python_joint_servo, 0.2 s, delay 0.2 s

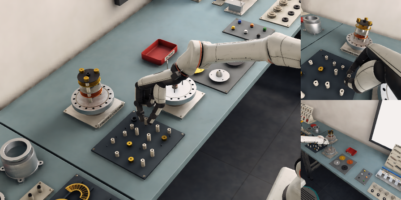R joints 11 3 113 35 43 -44, 631 45 33, 0 42 -91, 100 -1 0, 0, tips 22 50 176, 23 78 178, 9 62 96, -14 57 86, -30 57 77. Torso joints 335. Base. Camera 3 968 1079, 41 -63 -66, -86 -51 -5
arm.servo_j([0.184, 0.053, 1.980, 0.619, 0.743, -0.769])
arm.gripper.move(0.000)
arm.move_thumb(0.022, 0.050, 0.176)
arm.move_index(0.023, 0.078, 0.178)
arm.move_middle(0.009, 0.062, 0.096)
arm.move_ring(-0.014, 0.057, 0.086)
arm.move_little(-0.030, 0.057, 0.077)
torso.move(0.335)
base.move(0.000, 0.000, 0.000)

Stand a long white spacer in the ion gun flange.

arm.servo_j([0.253, 0.087, 1.796, 0.489, 1.035, -0.905])
arm.move_thumb(0.022, 0.055, 0.175)
arm.move_index(0.023, 0.075, 0.176)
arm.move_middle(0.009, 0.063, 0.094)
arm.move_ring(-0.015, 0.059, 0.084)
arm.move_little(-0.030, 0.057, 0.076)
